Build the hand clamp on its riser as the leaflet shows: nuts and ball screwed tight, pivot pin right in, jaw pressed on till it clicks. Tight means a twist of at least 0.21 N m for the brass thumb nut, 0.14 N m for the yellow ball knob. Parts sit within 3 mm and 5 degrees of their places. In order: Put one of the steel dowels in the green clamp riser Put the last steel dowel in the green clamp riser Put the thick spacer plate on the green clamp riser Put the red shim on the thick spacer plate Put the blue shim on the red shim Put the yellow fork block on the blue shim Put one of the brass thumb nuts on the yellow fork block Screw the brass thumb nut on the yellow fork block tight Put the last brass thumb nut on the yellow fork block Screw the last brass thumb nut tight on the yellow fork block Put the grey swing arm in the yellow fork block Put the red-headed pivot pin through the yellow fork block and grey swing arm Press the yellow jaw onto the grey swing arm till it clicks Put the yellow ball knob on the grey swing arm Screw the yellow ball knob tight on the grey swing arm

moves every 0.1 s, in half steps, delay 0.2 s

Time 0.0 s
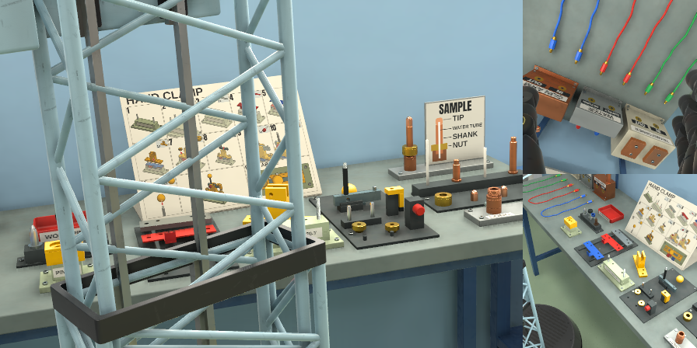C516 R303571631500600499418499442152t500408676i530590678m500590678r470590678e365412593

hold
Ri500503499r500503499
Ri500513494r500513494
Ri500520490r500520490
Ri500528483r500528483
Ri500522485r500522485
Ri500511491r500511491
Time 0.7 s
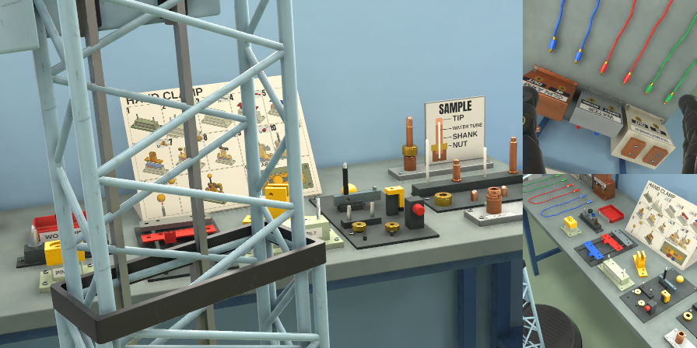C516 R303571631500600499418499442152t500407676i530616665m500590678r470616665e365412593

Ri500505495r500505495
Ri500504497r500504497
hold
R514496501500502500500t500504500m500497500
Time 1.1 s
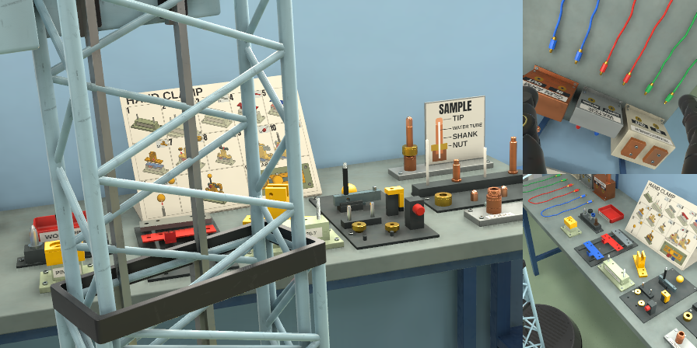C516 R303571631500600499418499442152t500407676i530623658m500590678r470623658e365412593

R538492502500504500500t500507500m500493500
R568496504501508502500t500510500m500490500
R594508506501510502500t500510499m500490499
R611520508501512502500t500510499m500490499
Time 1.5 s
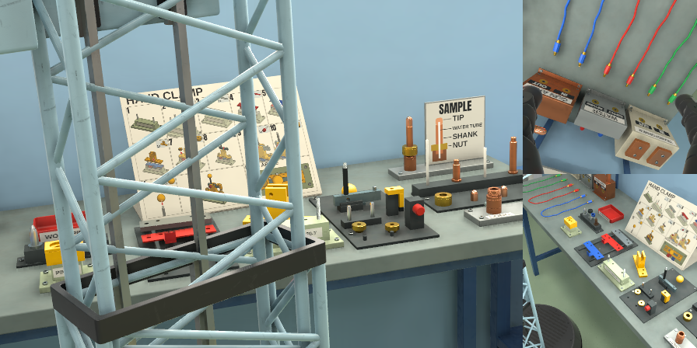C516 R312571631499600499416499445142t500416676i530625657m500581679r470625657e368409593

R612524510498512501500t500508500m500490500
R614526509498512501500t500506500m500490500
R616526508500512500500t500506500m500489500
R616526508501512502500t500507500m500489500
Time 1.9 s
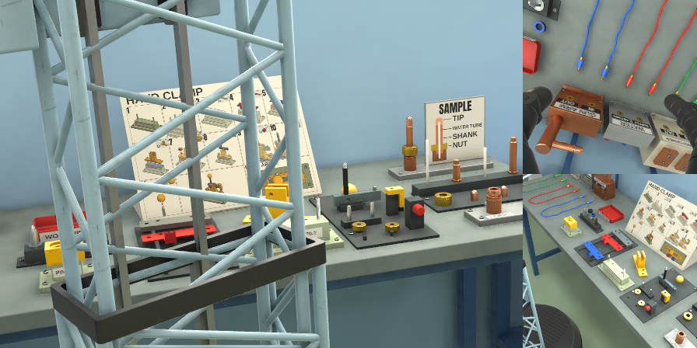C516 R332575633498600499413498452122t500425676i530625657m500570678r470625657e377405599

R615524506501512502500t500508500m500489500
R615526506498514501500t500508499m500489500
R615526506498514501500t500508499m500488500
R616528508500512500500t500508500m500488500
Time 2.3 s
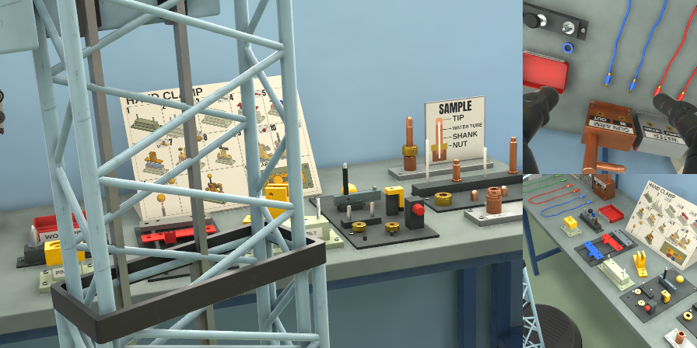C516 R358581635497600499408497461098t500434676i530625657m500555678r470625657e387404605

R616526508501512502500t500509500m500488500
R616526508501512502500t500509500m500488500
R616526508501512502500t500510500m500488500
R616528508500512500500t500509500m500488500
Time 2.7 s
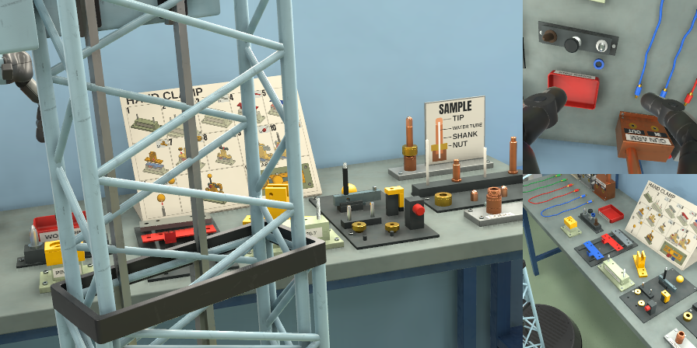C516 R378586636495600500405496468077t500442676i530625657m500542678r470625657e400405614

R616526508498512501500t500510500m500489500
R616526508498514501500t500511500m500489500
R617526507501514502500t500512500m500495500
R617526507501512502500t500512500m500495500
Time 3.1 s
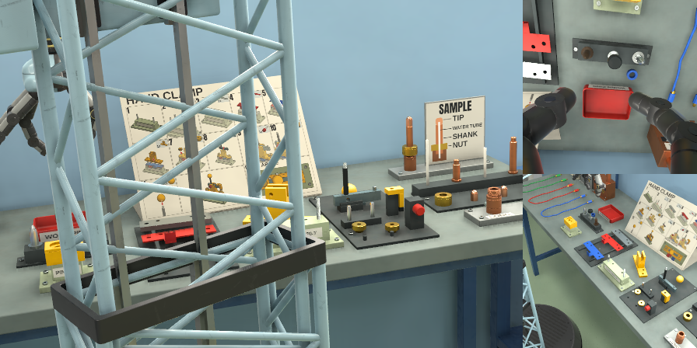C516 R405592638494600500403495477049t500455676i530625657m500527678r470625657e416408624

R615526506501512502500t500512500
R616526508498512501500t500512500
R617526507498512501500t500505500
R616526508501512502500t500507498i500497503m500487496r500497503
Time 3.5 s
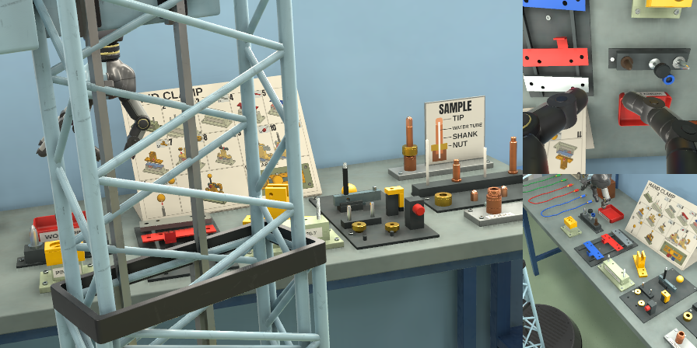C516 R425596640493600501401494485034t500466676i530625657m500524678r470625657e435413631

R615526506501514502500t500502500i500501500m500499500r500501500
R613524507501514502500t500504500m500502501
R613526507498512501500t500503500i500500499m500499500r500500499
R614526509498512501500t500511497i500496503m500485494r500496503
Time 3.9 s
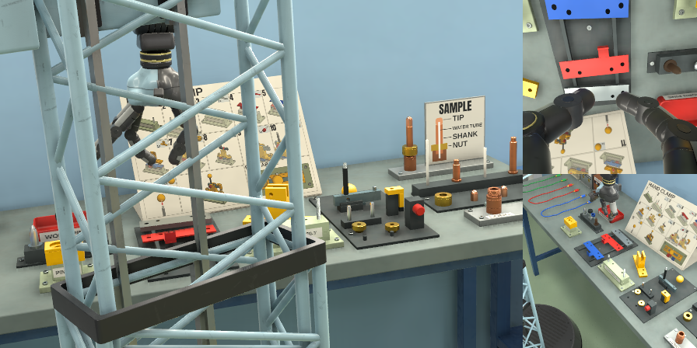C516 R448602641492600501401492494026t500471675i530625657m500520677r470625657e458418634

R615526506499512503500t500502500i500502498m500503500r500502498
R615524506501514502500
R615524506501512502500i500508493r500508493
R614526509501512502500t500498501i500505496r500505496
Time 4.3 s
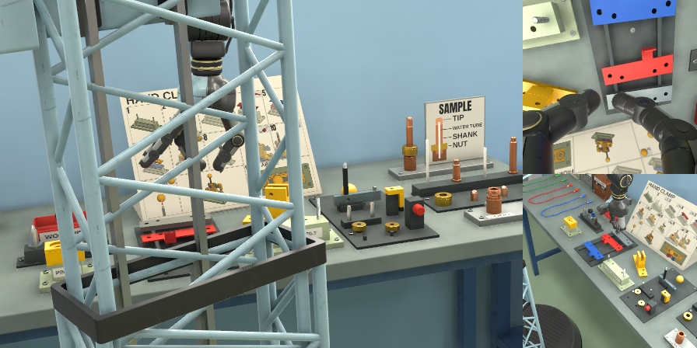C516 R474608643491600501400491503022t500476675i530622660m500521677r470622660e483424631

R615526511501512502500
R616526508501514502500i500500499r500500499
R615526506498514501500e599536456
R613526507498512501500e594536451
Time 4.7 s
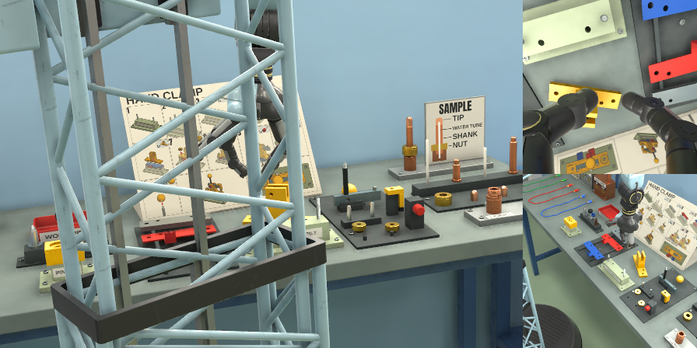C516 R495612645490599502401489511026t500474676i530625657m500523678r470625657e507430623

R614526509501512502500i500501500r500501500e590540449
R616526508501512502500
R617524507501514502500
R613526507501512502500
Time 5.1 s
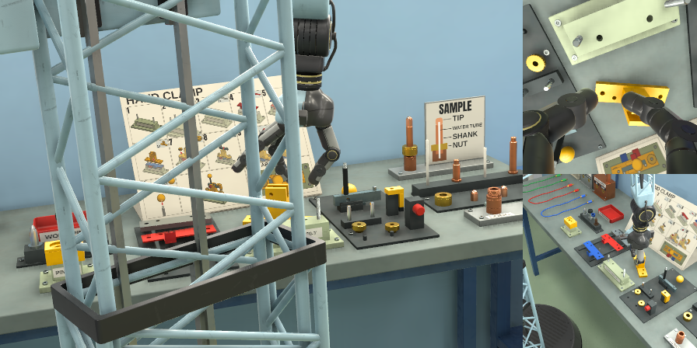C516 R518618646488599502403488519026t500474676i530626656m500523678r470626656e525438613

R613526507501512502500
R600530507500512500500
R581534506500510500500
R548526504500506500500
